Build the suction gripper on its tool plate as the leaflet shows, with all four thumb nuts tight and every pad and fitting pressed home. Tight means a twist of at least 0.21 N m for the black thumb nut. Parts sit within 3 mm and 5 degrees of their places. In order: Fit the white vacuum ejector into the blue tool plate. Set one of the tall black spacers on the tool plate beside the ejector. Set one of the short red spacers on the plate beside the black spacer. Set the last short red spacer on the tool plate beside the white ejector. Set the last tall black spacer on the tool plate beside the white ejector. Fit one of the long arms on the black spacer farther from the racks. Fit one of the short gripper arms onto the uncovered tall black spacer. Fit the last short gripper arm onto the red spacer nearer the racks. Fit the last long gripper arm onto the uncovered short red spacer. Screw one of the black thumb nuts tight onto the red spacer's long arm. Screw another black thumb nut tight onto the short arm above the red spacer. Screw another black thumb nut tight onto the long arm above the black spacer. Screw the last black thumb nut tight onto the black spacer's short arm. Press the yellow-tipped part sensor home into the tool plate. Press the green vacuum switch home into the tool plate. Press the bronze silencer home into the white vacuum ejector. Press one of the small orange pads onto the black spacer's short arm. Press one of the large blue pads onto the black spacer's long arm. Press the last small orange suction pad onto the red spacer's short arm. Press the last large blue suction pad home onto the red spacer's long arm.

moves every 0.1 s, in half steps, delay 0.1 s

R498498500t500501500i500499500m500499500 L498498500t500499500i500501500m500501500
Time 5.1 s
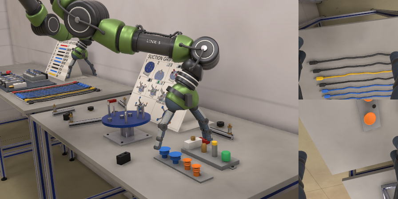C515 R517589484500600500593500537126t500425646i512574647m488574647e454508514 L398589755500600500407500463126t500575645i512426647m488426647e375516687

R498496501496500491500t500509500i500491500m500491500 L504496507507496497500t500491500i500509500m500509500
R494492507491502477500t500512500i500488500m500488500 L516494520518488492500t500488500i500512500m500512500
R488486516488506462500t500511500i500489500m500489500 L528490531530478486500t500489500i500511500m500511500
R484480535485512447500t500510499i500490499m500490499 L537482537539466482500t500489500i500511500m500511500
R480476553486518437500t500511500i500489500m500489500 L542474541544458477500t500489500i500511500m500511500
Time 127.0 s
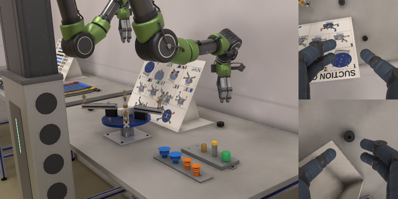C515 R566596605500600500508500400037t500473645i512526647m488526646e502530531 L467536677500600500466500594036t500527645i512474647m488474647e426535612

R486578497
R492542498
hold
hold
hold
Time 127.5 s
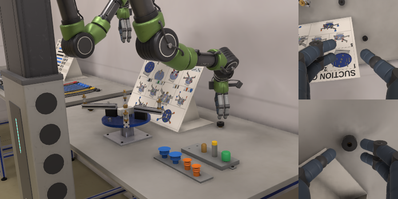C515 R564609605500600501508501400037t500473645i512526647m488526646e502530532 L467536677500600500466500594036t500527645i512474647m488474647e426535612

R499498498
R499500498
R497512497500502500500
R496526499
R496534499498502500500
R496538499
R497532497
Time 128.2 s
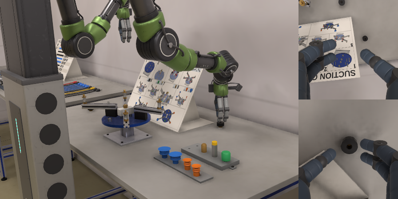C515 R563613605500600500507500400037t500473645i512526647m488526646e503530533 L467536677500600500466500594036t500527645i512474647m488474647e426535612

R497526497t500504500i500496500m500496500
R499516498i500495500m500495500
Rt500504500i500495500
Rt500504500i500495500m500495500
R498500500t500504500i500495500m500495500
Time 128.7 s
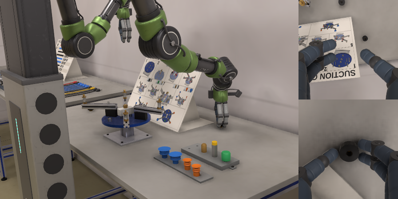C515 R563618605500600500507500400029t500476645i512522647m488522646e504529534 L467536677500600500466500594036t500527645i512474647m488474647e426535612

Rt500504500i500495500m500495500
Rt500504500i500495500m500495500
Rt500501500i500498500m500499500
Rt500505498i500496498m500496498
R499486498t500509496i500493497m500494497
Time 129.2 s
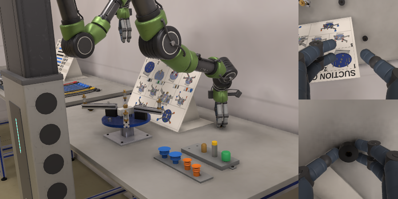C515 R563618605500600500507500400022t500479646i512518647m488518647e504529534 L467536677500600500466500594036t500527645i512474647m488474647e426535612

R499464498t500511496i500492497m500492497
R500426498i500491497
R499386498
R499356498
R499342498
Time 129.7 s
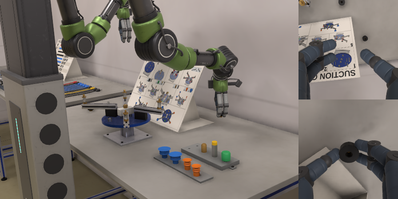C515 R563608605501600500507500400020t500481645i512518647m488517646e501530532 L467536677500600500466500594036t500527645i512474647m488474647e426535612

R499338498
R499338498
R496338499
R494338499500498502500
R480342499500494500500
